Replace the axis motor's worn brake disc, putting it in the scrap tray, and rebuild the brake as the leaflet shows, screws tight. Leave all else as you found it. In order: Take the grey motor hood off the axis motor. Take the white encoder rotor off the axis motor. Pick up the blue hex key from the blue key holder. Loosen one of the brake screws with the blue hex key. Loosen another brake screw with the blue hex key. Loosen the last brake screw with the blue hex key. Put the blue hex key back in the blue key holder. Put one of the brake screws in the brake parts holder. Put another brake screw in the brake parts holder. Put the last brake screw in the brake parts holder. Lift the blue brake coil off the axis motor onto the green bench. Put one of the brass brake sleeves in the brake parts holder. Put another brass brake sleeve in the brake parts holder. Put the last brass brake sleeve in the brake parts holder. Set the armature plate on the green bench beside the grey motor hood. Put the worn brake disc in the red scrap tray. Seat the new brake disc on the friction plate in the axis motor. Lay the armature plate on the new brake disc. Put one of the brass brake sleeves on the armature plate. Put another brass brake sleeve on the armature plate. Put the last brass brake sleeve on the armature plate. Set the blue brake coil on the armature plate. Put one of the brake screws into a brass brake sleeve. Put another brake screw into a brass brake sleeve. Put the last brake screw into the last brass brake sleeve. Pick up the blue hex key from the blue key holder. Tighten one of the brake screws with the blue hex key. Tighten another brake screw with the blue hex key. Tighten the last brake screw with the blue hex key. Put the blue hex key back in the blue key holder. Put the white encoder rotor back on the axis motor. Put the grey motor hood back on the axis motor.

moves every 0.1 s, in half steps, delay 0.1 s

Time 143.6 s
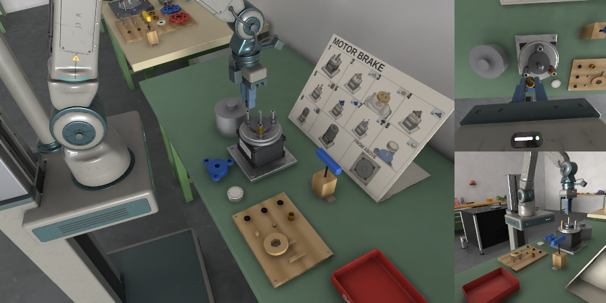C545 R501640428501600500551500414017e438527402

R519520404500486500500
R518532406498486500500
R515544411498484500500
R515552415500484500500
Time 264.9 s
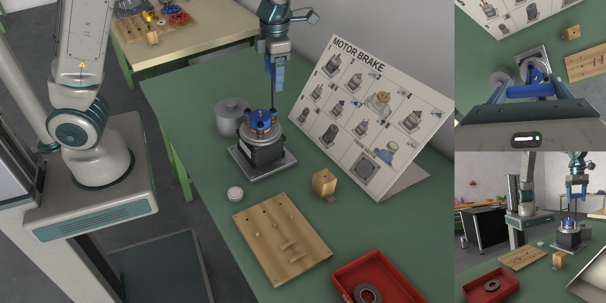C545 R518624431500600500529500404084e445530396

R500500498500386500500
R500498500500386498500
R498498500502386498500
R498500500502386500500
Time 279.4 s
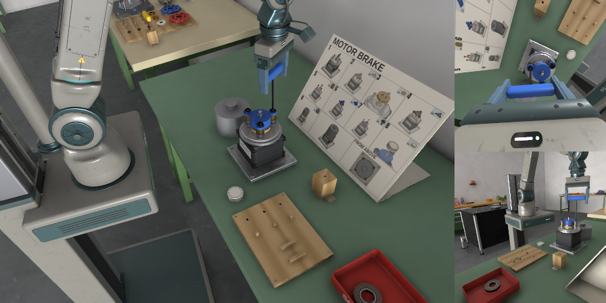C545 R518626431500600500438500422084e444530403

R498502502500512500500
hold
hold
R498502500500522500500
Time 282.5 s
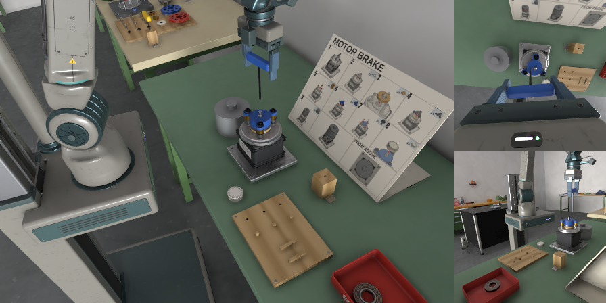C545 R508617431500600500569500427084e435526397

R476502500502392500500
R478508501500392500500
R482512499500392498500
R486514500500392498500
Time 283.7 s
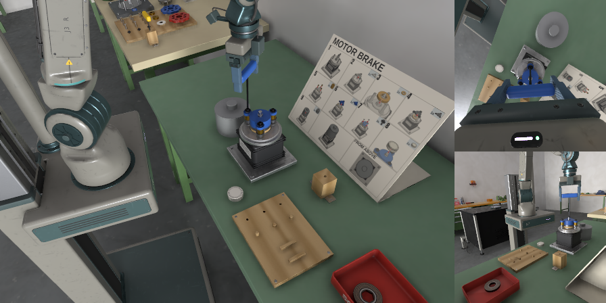C545 R500624431500600500546500589084e432525393

hold
R500508500
R500514502
R500510502
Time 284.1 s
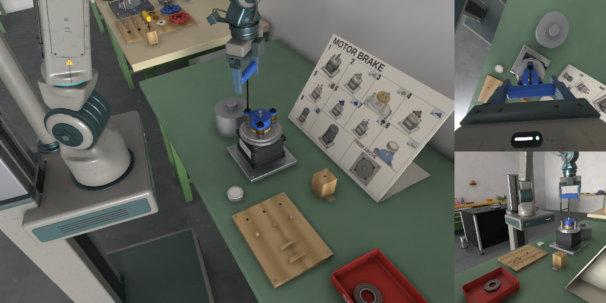C545 R500625431500600500546500589084e433525393

hold
R500502500
hold
R500502500500508500500
R500502500500548500500
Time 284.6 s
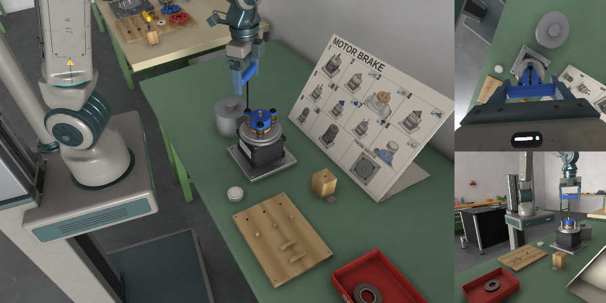C545 R500626431500600500546500589084e434525394

R500502500500592502500
R500502500498612502500
R500502500498616502500
R500502500500616500500
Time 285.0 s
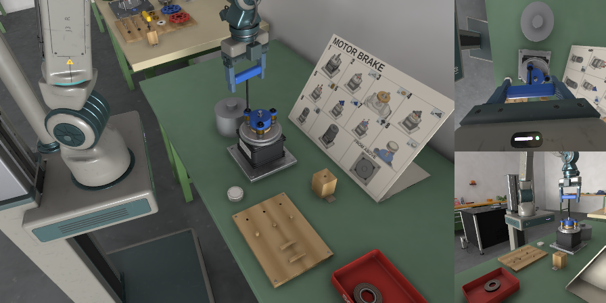C545 R500626432500600500586500551084e433525395

R500502500500616500500
R500502500500616502500
R500502500500616502500
R500502500500616502500
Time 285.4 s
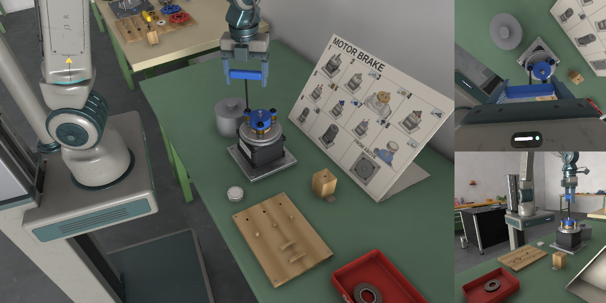C545 R500626432500600500594500466084e432525397

R500502500498616502500
R500502500498616502500
R500502500500616500500
R500502500500616500500
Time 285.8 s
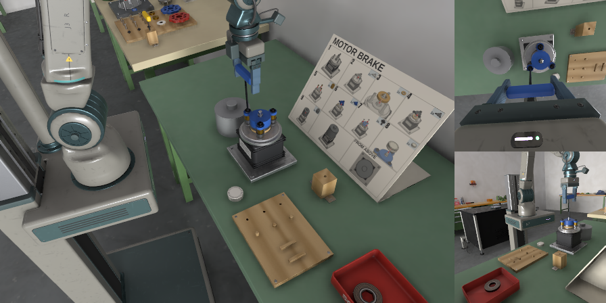C545 R500626432500600500535500406084e431525399

R500502500500616500500
R500502500500616502500
R500500500500616500500
R500500500500616500500e500500500
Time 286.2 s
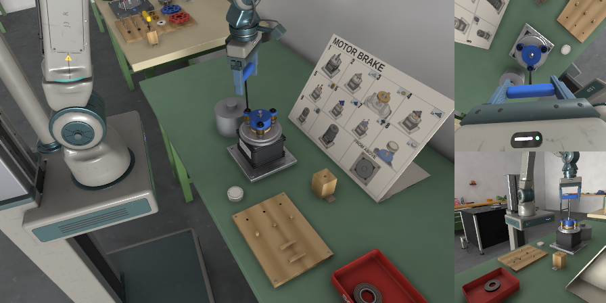C545 R500626432500600500450500413084e431525400

R500500500500616500500
R500500500500616500500
R500500500500616500500
R500500500500616500500
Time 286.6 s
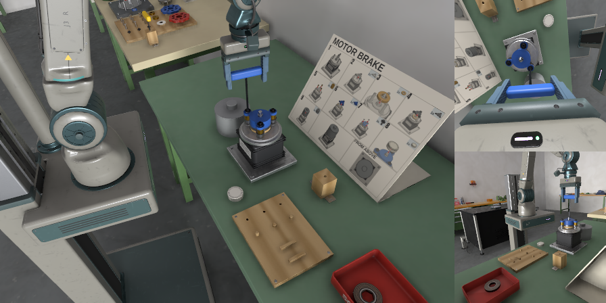C545 R500626432500600500402500483084e430525401

R500500500500614500500
R500500500500614500500
R500498500500604500500
R500492500500546500500
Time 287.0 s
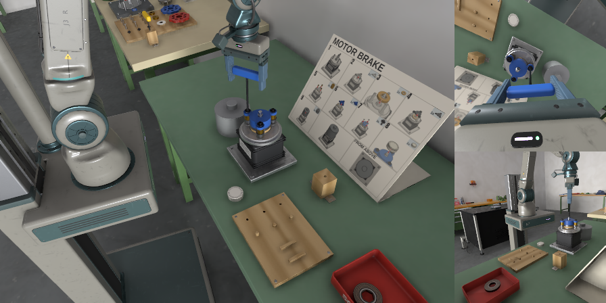C545 R500626432500600500423500564084e430525402

R500484500500478500500
R500484500500426500500
R498494500500398500500
R500500500500388500500
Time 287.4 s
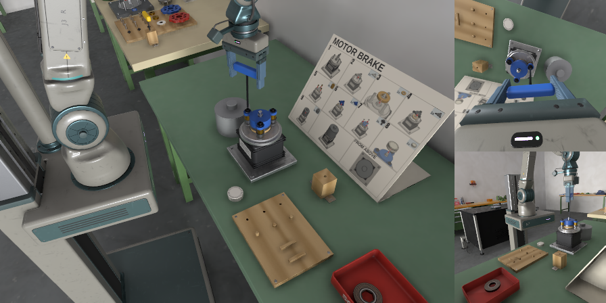C545 R500623432500600500420500560084e429525402

R500500500502386500500
R500500500502386500500
R500502500500386500500
R500500500500386500500
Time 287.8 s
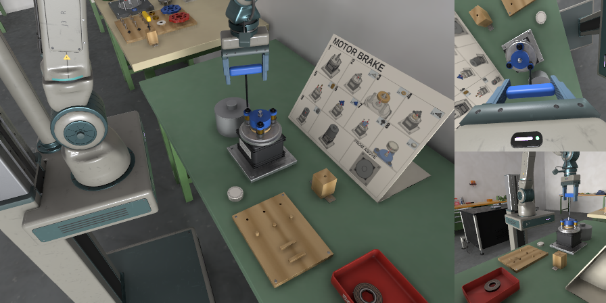C545 R500623432500600501402500480084e429525401

R500500500500386500500
R500500500500386500500
R500500500500386500500
R500500498500386500500
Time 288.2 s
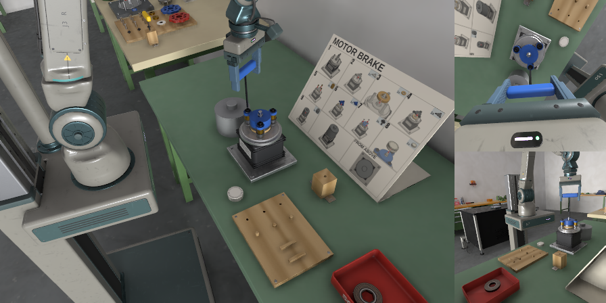C545 R500623432500600500451500413084e430525400

R500500500500386500500
R500500500500386500500
R500500500500384500500
R500500498502384500500
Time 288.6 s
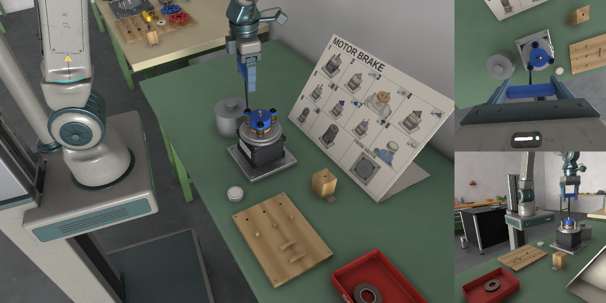C545 R500624432500600500535500406084e431525399

R500500498502386500500
R500500500500386498500
R500500500500386498500
R498498500500386500500
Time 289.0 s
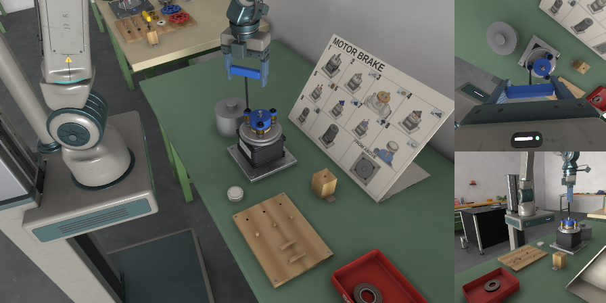C545 R500624432500600500594500466084e431525397

R500498498502386500500
R500500500502384498500
R500500500500384498500
R500500498500386498500
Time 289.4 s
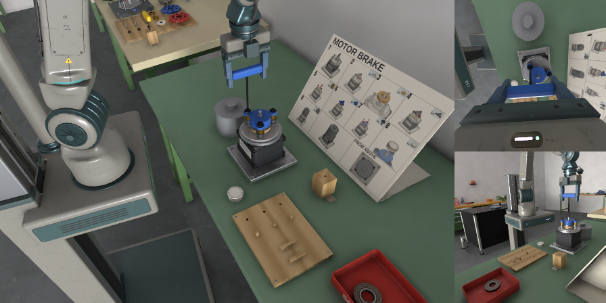C545 R500624432500600500587500549084e432525396

R500502500500394500500
R500510500500434500500
R500514500500476500500
R500510500
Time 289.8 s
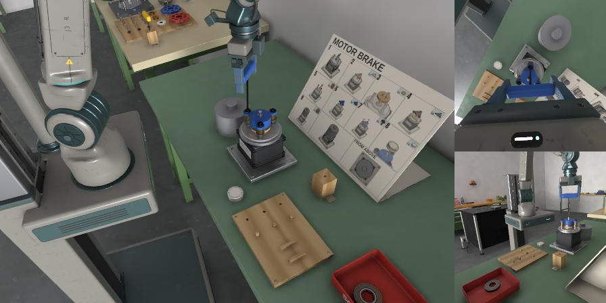C545 R500625431500600500534500594084e433525395

hold
hold
R500502500500550500500
R500502500500600500500
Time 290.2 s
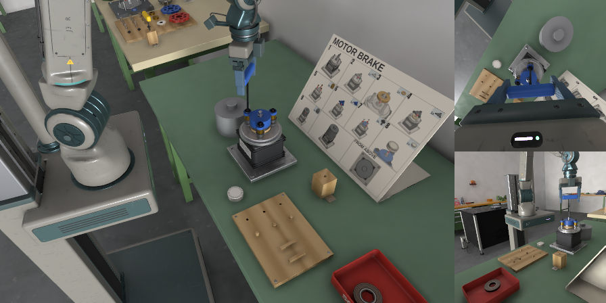C545 R500626432500600500532500595084e433525394

R500502500500618502500
R500502500500620502500
R500502500500620502500
R500502500498620500500
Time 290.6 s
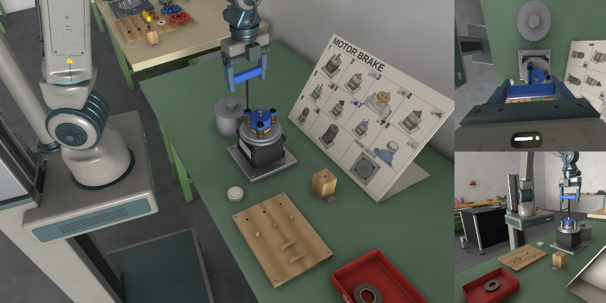C545 R500626432500600500591500542084e432525396

R500502500498618502500
R500502500500618502500
R500502500500620500500
R498502500498620500500
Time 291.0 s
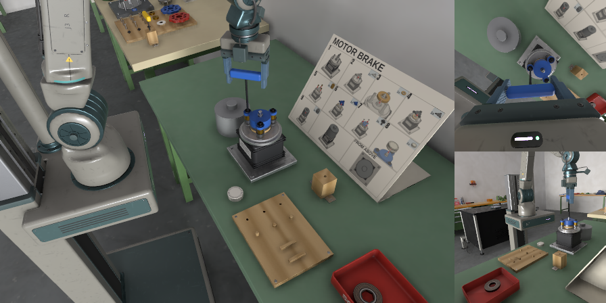C545 R500626432500600500590500455084e432525398

R500502500500620502500
R500502500500618502500e502502500
R500502500500618502500
R500502500500620500500
